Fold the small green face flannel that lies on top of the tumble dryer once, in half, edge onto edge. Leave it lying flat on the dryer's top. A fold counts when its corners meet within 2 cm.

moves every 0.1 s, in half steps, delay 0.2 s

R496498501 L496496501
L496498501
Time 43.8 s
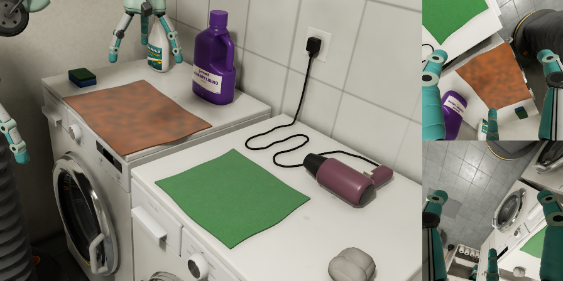C531 R416591385500600500577500564142t500418647i571541647m429541647e354539352 L468580475500600500424500435142t500582647i571459647m429459647e439517539

L499498504500496500500
L504502507498490500500
L509506512496482501500
L512510518494474501500e509530519
L517514521492468502500e512540524
L520520524492460502500e513550528
L524528525491454504500e515556527
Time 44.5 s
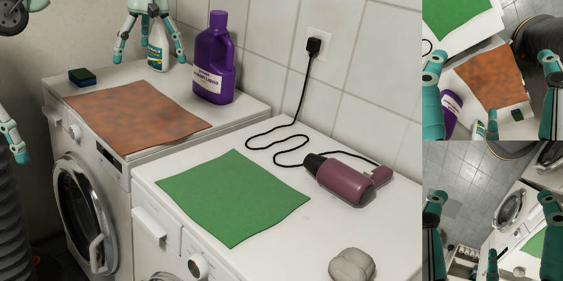C531 R416591385500600500577500564142t500418647i571541647m429541647e354539353 L470581476499600498430498429142t500582647i571459647m429459647e439519541

L526536525491448506500e517564527
L528542522490444509500e521574526
L527550518490440511500e524582521
L527558510491436514500e530592513
L527566500494434516500e534596504
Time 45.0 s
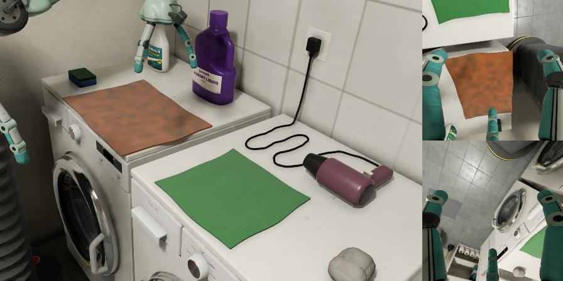C531 R416591385500600500577500564142t500418647i571541647m429541647e354539352 L477589482497599489464489407142t500582647i571459647m429459647e443536550

L526572488496432517500e539600493
L523574474498432519500e544604479
L520576456501432520500e547602466
L516574439503434520500
Re505506503 L515570424507434519500e554592434
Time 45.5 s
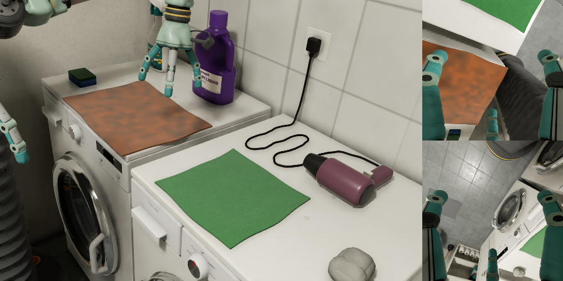C531 R416591385500600500576500564142t500418647i571541647m429541647e354539352 L482603481492598482511483402142t500582647i571459647m429459647e449553550

L511562409508436517500e557584419
L510550395511438512500e557566404
L507540383516440508500e556552390
L504526378517440504500e553534378
L499514375520440499500e549516369
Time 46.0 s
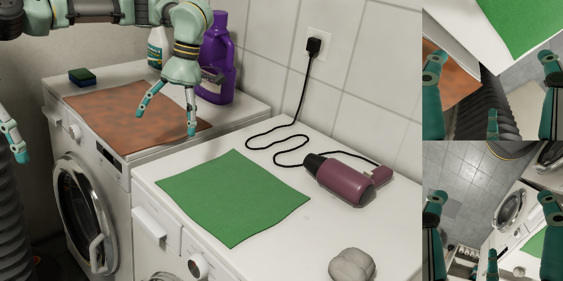C531 R416591385500600500577500564142t500418647i571541647m429541647e354539352 L487620461487597481563493422142t500582647i571459647m429459647e463574531

L496506378521440495500e541500369
L493498386522440491500e533482371
L492494399522440489500e524470377
L489492412521440487500e516458387
L491492426521440483500e509458393
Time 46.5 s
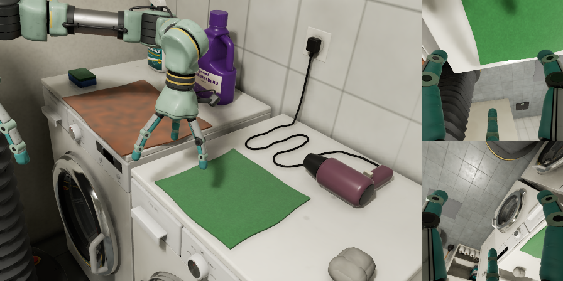C531 R416591385500600500577500564142t500418647i571541647m429541647e354539352 L487623437494599492589502454142t500582647i571459647m429459647e471575508

Re502504501 L493492438520440481500e503454401
L496490450519440477500e497450408
L500488459517442475500e493450417
L505482468514444472500e490452422
L510478473512448472500e486450431
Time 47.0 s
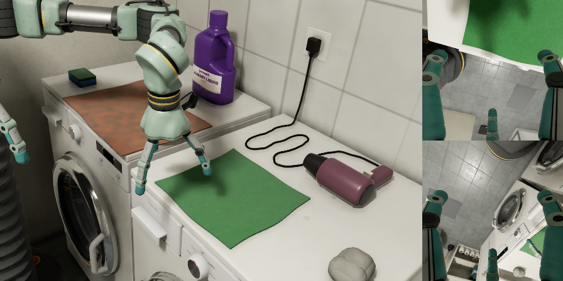C531 R416591385500600500576500564142t500418647i571541647m429541647e354539352 L487622420506599508600494499142t500582647i571459647m429459647e473565485

L514476480510452471500e484452434
L517472484507454470500e482454443
L516470488505458470500e482458451
L514468490501462471500e482460459
L515470492502468473500e483468463
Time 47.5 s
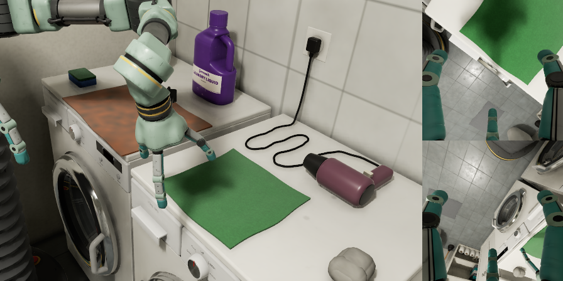C531 R416591385500600500576500564142t500418647i571541647m429541647e354539353 L491617415523594524587469539142t500582647i571459647m429459647e469552469

L513472495500474475500e484472469
L512474497502478481500e486480468
L508478498499484486500e489482480
L504484499500488490500
hold
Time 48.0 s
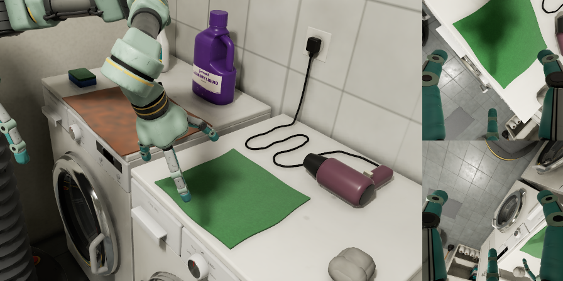C531 R416591385500600500576500564142t500418647i571541647m429541647e354539353 L494612413533589530570455555142t500582647i571459647m429459647e466546465

L498494500
hold
hold
hold
hold
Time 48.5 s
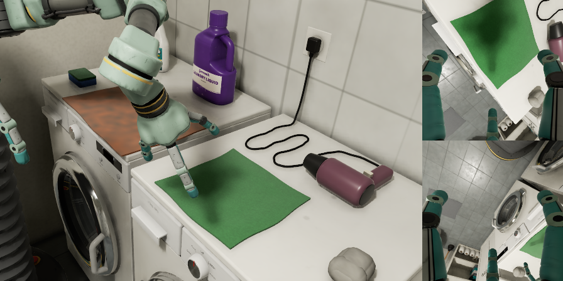C531 R416591385500600500576500564142t500418647i571541647m429541647e354539353 L496610413535588532565452559142t500582647i571459647m429459647e466544463

L494494501
hold
L494494501
hold
hold
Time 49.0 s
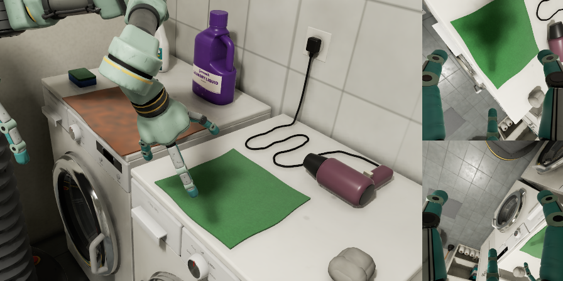C531 R416591385500600500576500564142t500418647i571541647m429541647e354539353 L495610413535588532565452559142t500582647i571459647m429459647e466544463

L496510501t500498500i498501500m502501500
L496524501t500490500i491505500m509505500
L496536501t500488500i490506500m510506500
L498538500t500489500i490506500m510506500
L498538500t500493500i491505500m509505500
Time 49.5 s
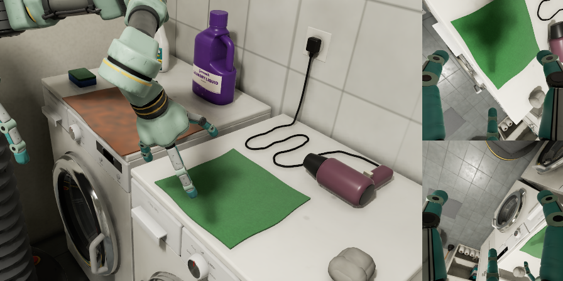C531 R416591385500600500577500564142t500418647i571541647m429541647e354539353 L495612413535588532565452559141t500579647i568461647m432461647e466545463

L496538501t500494500i490506500m510506500
L496536501500500498500t500495500i490506500m510506500
L496536501t500494500i490506500m510506500
L496536501t500493500i490506500m510506500
L496536501t500492500i496502500m504502500
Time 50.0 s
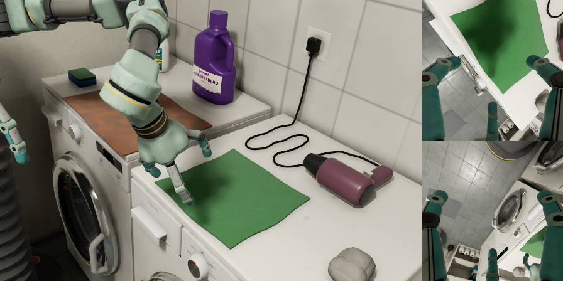C531 R416591385500600500576500564142t500418647i571541647m429541647e354539353 L495621413535588532565452559107t500564647i552470647m448470647e467551463

L498536499t500492500i496502500m504502500
L498536500t500492500i497501500m503501500
L498536500t500501500i496503500m504503500
L496538501t500489499i481511496m519511496
L496536501t500496500i500501500m500501500
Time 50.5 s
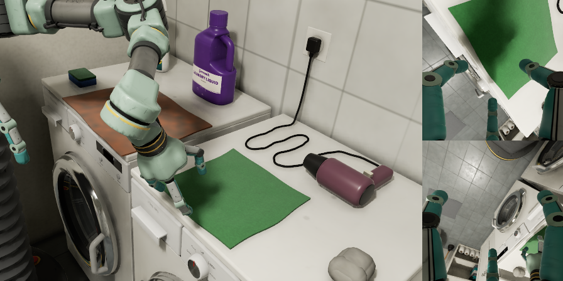C531 R416591385500600500576500564142t500418647i571541647m429541647e354539353 L495630413536588532565452559086t500553647i543475647m457475647e468556461

L496538501i503498500m497498500
L498536500t500501500
L498536500
L498522500
hold
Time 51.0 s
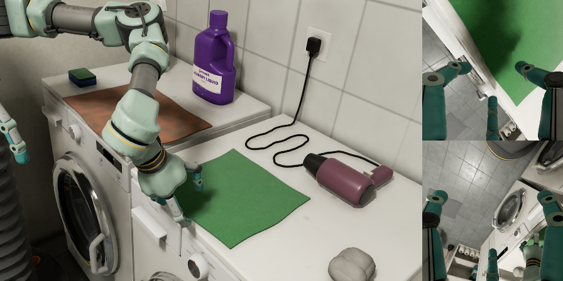C531 R416591385500600500576500564142t500418647i571541647m429541647e354539353 L495639413536588532565452559077t500548647i540477647m460477647e468562461

L496498501
hold
hold
L501512504t500501500i501499500m499499500
L504526507
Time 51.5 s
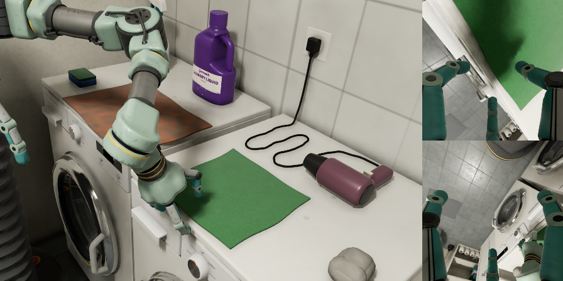C531 R416591385500600500576500564142t500418647i571541647m429541647e354539353 L495642413536588532565452559079t500548647i541476646m459476646e468564460

L504536509
L501532506
L499524502
L496516499i500501500m500501500
L493510498506500490500t500495500i495504500m505503500
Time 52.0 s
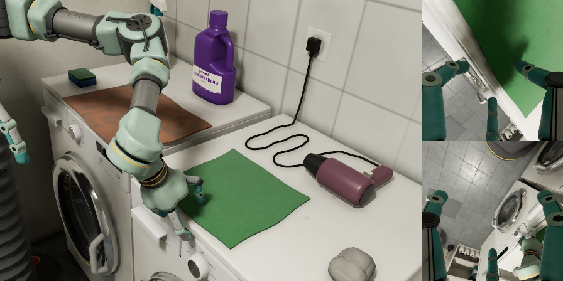C531 R416591385500600500577500564142t500418647i571541647m429541647e354539353 L496649414536588532565452559081t500549647i542475646m458475646e468569460

L493508496514500482500t500497500i497502500m503502500
L490506494520500479500i497502500m503502500
L490504494520500481500t500491499i492504499m508505499
L490502494516500482500t500495500i497502500m503502500
L489502496514500482500t500495500i496502500m504502500
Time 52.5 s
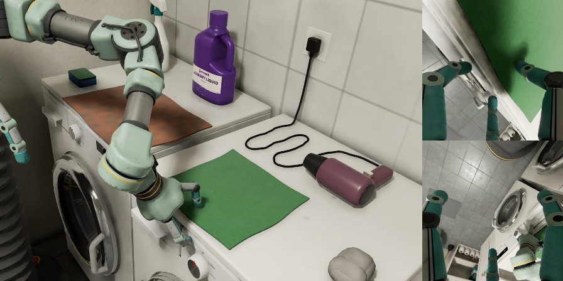C531 R416591385500600500576500564142t500418647i571541647m429541647e354539353 L496651414544581539560441554075t500547647i539478646m461478646e465571452

L489502496514500482500t500495500
L491500496515500484500t500497500i496502500m504502500
L490500494516500482500t500497500i498501500m502501500
L490498492516500482500t500495500i496502500m504502500
L490500494520500479500t500495499i497502500
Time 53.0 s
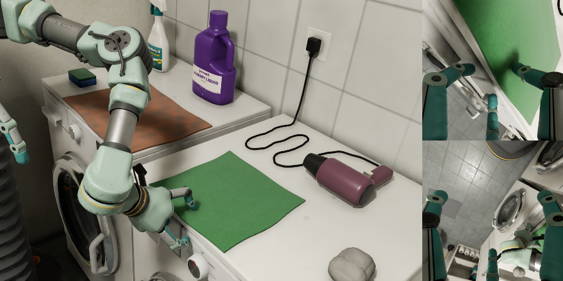C531 R416591385500600500577500564142t500418647i571541647m429541647e354539353 L494652413553571547552429547064t500542647i534481646m466481646e461572445

L490498494519500477500t500494499i496502500m504502500
L491500496518500479500t500495500i496502500m504502500
L490496494514500482500t500496500i496502500m504502500
L493492498511500487500t500496500i496502500m504502500
L496486501509500487500t500495500i496502500m504502500
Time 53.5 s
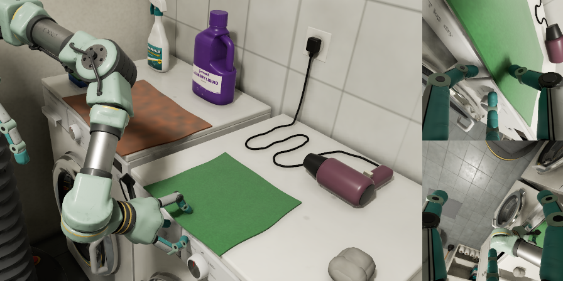C531 R416591385500600500577500564142t500418647i571541647m429541647e354539353 L493652412562554556540416536052t500536646i529483646m471483646e454576434

L499484504506500492500t500495500i496502500m503502500
L500484502t500496500i496502500m503502500
L499484502t500495500i497502500m503502500
L499484502t500495500i497502500m503502500
L499484502t500495500i497502500m503502500
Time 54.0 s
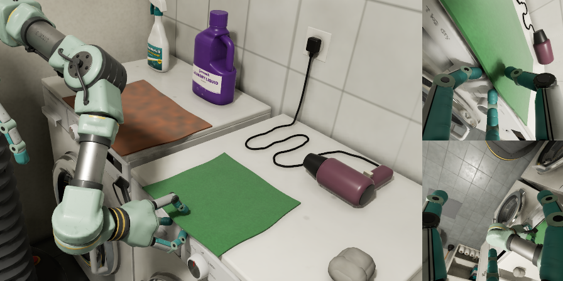C531 R416591385500600500576500564142t500418647i571541647m429541647e354539353 L493650412566546559534411531040t500529646i523486646m476486646e450576430

L499484502t500495500i497502500m503502500
L499486502t500495500i496502500m503502500
L499486502t500495500i496502500m504502500
L499486502t500495500i496502500m504502500
L499486502t500495500i496502500m504502500
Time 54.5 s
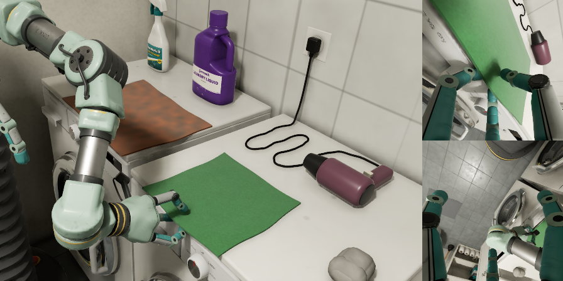C531 R416591385500600500576500564142t500418647i571541647m429541647e354539353 L493647412566546559534411531028t500522646i519489646m480489646e451574431

L501488504t500495500i496502500m504503500
L501488504t500495500i496502500
L501488506t500495500i496503500m504503500
L499488504t500495500i496503500m503503500
Lt500497500i496503500m504502500
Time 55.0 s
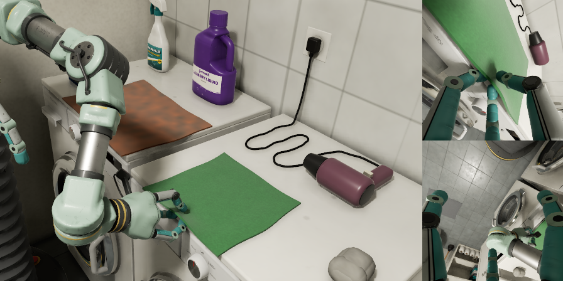C531 R416591385500600500577500564142t500418647i571541647m429541647e354539353 L494645412566546559534411531015t500514646i513492646m486491646e451572431

Lm504502500
Lt500495498i494503497m506503497
Lt500490495i488507493m512507493
L498496500t500486493i484509489m515509490
Lt500488493i485509490m514508491
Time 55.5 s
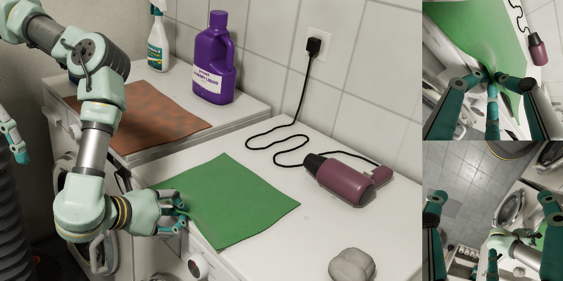C531 R416591385500600500576500564142t500418647i571541647m429541647e354539353 L494644412566546560534411531006t500510647i510494647m490494646e452571431

Lt500488494i485509491
hold
Li485509490m514509491
hold
L499494502497500503500i486509491m513508492
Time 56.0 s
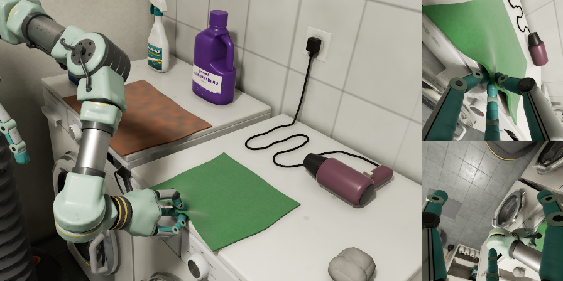C531 R416591385500600500576500564142t500418647i571541647m429541647e354539353 L494644412566546560534411531004t500508646i509494646m491494646e452571431

L499490504487500513500t500489494
L501484506477500526500m512508492
L501482506472500531500
L502482508471500534500
L504482507471500534500
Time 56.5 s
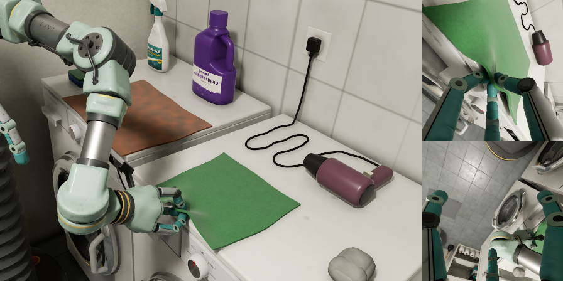C531 R416591385500600500577500564142t500418647i571541647m429541647e354539353 L494643413561557555542418538004t500508646i509494646m491494646e458567439

L504482507471500534500
L506482507471500532500m513508492
L504482507471500532500
L506482509469500532500
L506482509469500534500
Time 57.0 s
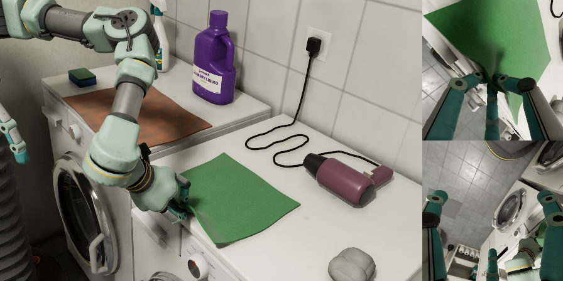C531 R416591385500600500576500564142t500418647i571541647m429541647e354539353 L495641413546579541559438553004t500508646i509494646m491494646e465563453

L509484510471500534500
L509484512471500534500
L509486512471500534500
L510484514469500532500
L511484514471500532500
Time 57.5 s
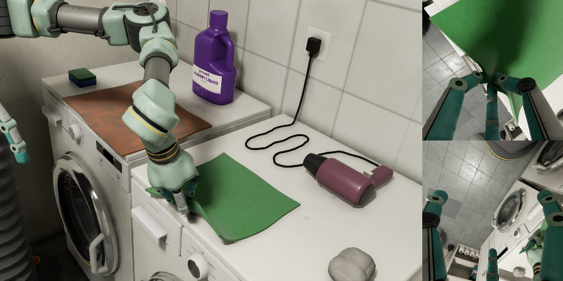C531 R416591385500600500576500564142t500418647i571541647m429541647e354539353 L496639415523595521571468563004t500508646i509494646m491494646e470563469

L514484515471500532500
L513484513471500534500
L514482515469500534500
L514482517469500532500
L517482519471500532500
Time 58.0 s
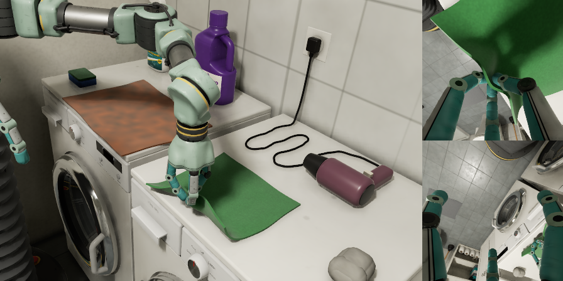C531 R416591385500600500576500564142t500418647i571541647m429541647e354539353 L499636417498600499574502567004t500508646i509494646m491494646e472567482

L520484522471500532500
L524488525472500531500i485509491
L532496531475500524500
L540502540482500519500
L549508550490500511500
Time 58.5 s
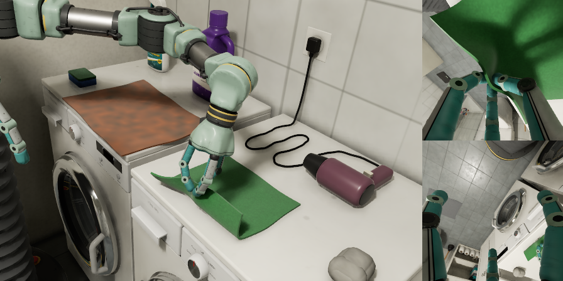C531 R416591385500600500577500564142t500418647i571541647m429541647e354539352 L504633421472592475569538562004t500508646i509494647m491493646e473571488

L556506554499500502500i486509491
L557502556508500490500
L554492553514500482500
L549478552521500475500t500490495
L547468549524500472500
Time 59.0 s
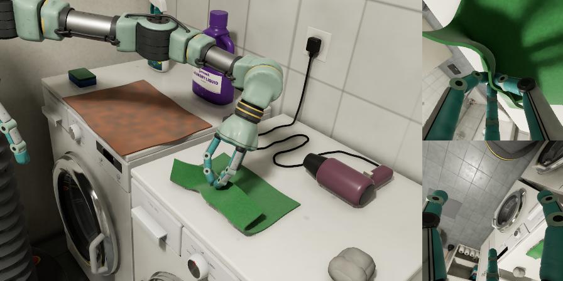C531 R416591385500600500576500564142t500418647i571541647m429541647e354539352 L516635432468590471567543561004t500508646i509494647m491493646e472572482

L547470550526500471500
L547484550525500474500
L547502549521498476500m512508492
L543516543518500479500t500491495
L534528537515500484500i487509492
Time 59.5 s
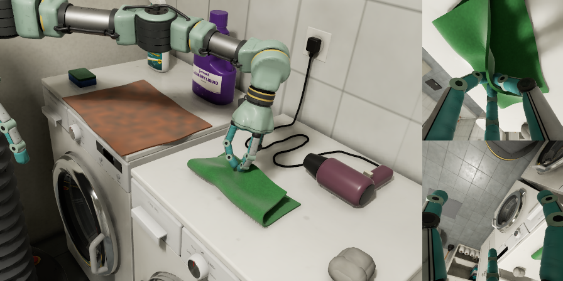C531 R416591385500600500577500564142t500418647i571541647m429541647e354539352 L528631443485598486573520565004t500508646i509494647m491493646e472567482

L525534529513500487500
L519536526511500487500
L516534523511500485500
L516528525511500485500t500490495i486509491
L513518521509500487500
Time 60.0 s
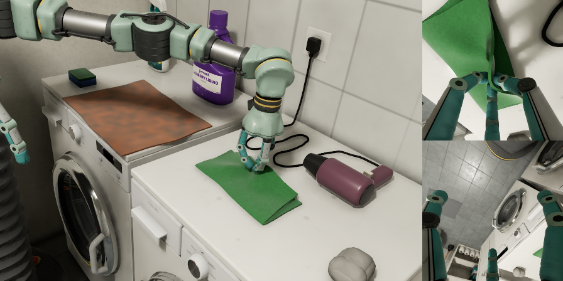C531 R416591385500600500576500564142t500418647i571541647m429541647e354539352 L537637451497600498574504567004t500508646i509494647m491494646e472571476

L505508513506500492500
hold
hold
hold
hold
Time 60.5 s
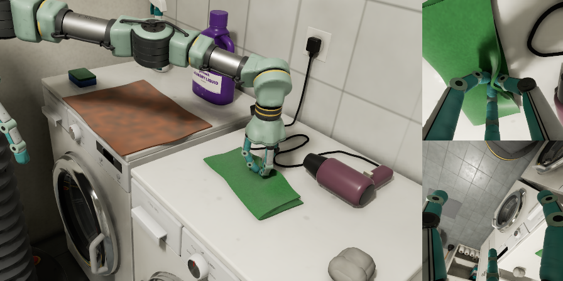C531 R416591385500600500576500564142t500418647i571541647m429541647e354539352 L541642454504600504574494567004t500508646i509494646m491494646e471574475

hold
L495494505505502495500i487508492
L498494507508506490500t500493496i489507493m509506494
L498492507511508487500t500500498i496503497m503503497
L493494506511508487500t500505500i502499500m498500500
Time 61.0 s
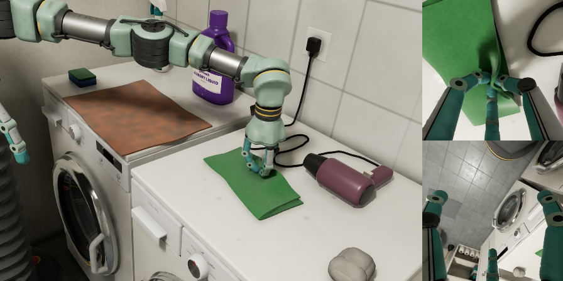C531 R416591385500600500577500564142t500418647i571541647m429541647e354539352 L541642454505600504574493567004t500508646i509494646m491494646e471573475

L495494503511508487500t500507501i505498500m496498501
L495496503511510485500t500507501i506497500m495497501
L497494503511510485500t500507501i506497501m494496501
L497494503511510485500t500504500m496498500
L499494502509508486500t500505500i504498500m495498500
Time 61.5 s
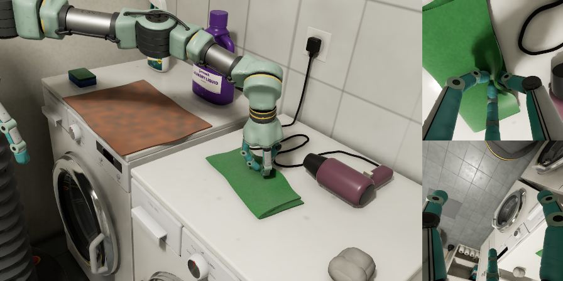C531 R416591385500600500576500564142t500418647i571541647m429541647e354539352 L542641456516598512577480560014t500515647i513493646m487493646e473570484

L499496502509508486500i503498500m497498500
L499496502509508486500t500505500i505497500m495497500
L497496503511510485500m497498500
L496496501509510486500t500505500i505497500m495497500
L496498501509508486500m497498500
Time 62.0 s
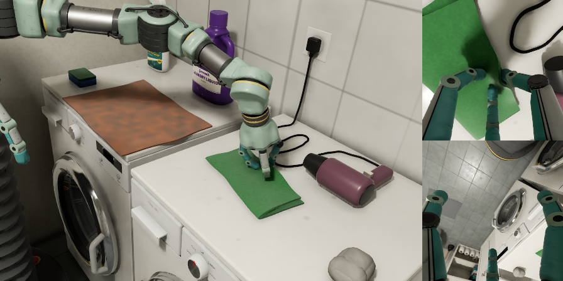C531 R416591385500600500577500564142t500418647i571541647m429541647e354539352 L543641456527594518578467553027t500522647i519489647m481489647e473569489

L496498501509506486500t500505500i505497500m495497500
L496498501509504486500i503498500m497498500
L496496501509502486500t500505500i505497500m495497500
L496496501509500486500i503498500
L496494499508500484500t500505500i506497500m493497500
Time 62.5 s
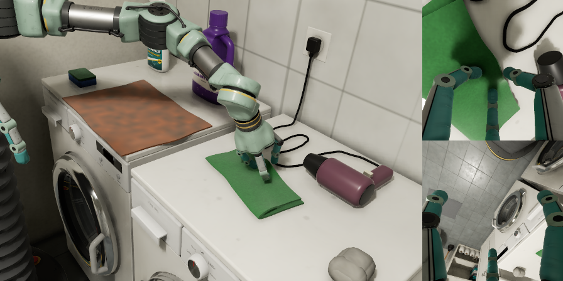C531 R416591385500600500577500564142t500418647i571541647m429541647e354539352 L543641456539589523577455546041t500529647i525486647m476486647e473568492

L496494499509500486500i506497500m494497500
L496494501506500490500t500505500i509496500m492496500
L497494503i508496500m493496500
L499494504t500506500i510495500m491495500
L499494504i509496500m492495500
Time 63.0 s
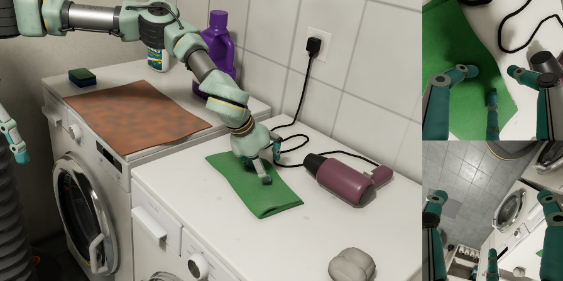C531 R416591385500600500577500564142t500418647i571541647m429541647e354539352 L543640456548583528572444542054t500535647i530482646m469482646e473568492

L499494502t500505500i509495500m491495500
L499494502t500505500i508495500m492495500
L499494502t500505500i508495500m492495500
L499494504t500506500i509495500m492495500
Li508495500m493496500
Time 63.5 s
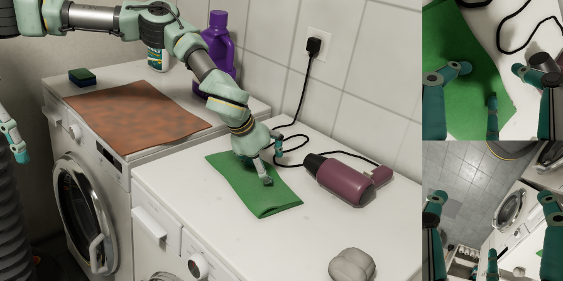C531 R416591385500600500576500564142t500418647i571541647m429541647e354539352 L544640457548583528571444542074t500542647i540477646m460477646e473567492

L499496504t500506500i509495500m493496500
L499496502m494496500
L499494502t500506500i507495500m493496500
L499494502i506496500
Li504497500m496497500
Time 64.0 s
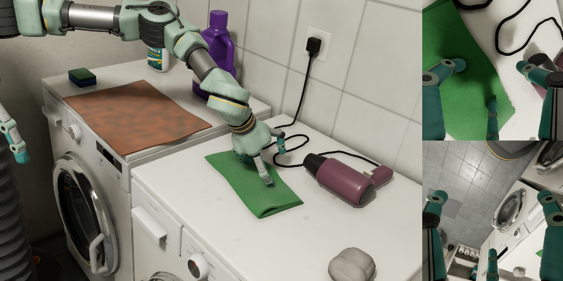C531 R416591385500600500576500564142t500418647i571541647m429541647e354539352 L544639457548583528571444542091t500550647i548473646m452473646e473567492

L499496502m498498500
Li501499500m500499500
Li500499500
Li499501500m501500500
Lm502501500
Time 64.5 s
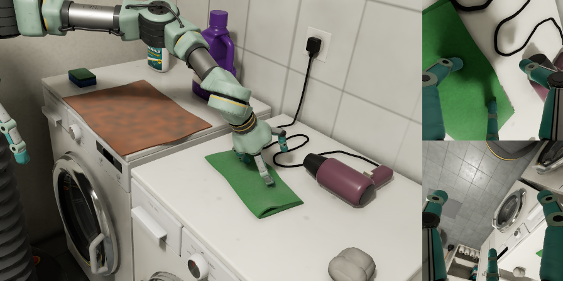C531 R416591385500600500577500564142t500418647i571541647m429541647e354539352 L545639458548583528571444542099t500554647i551470646m449470646e473567493

Li498502500m503502500
Li497502501
Li497502501m503502501
Li497501501m503501501
Li497501500
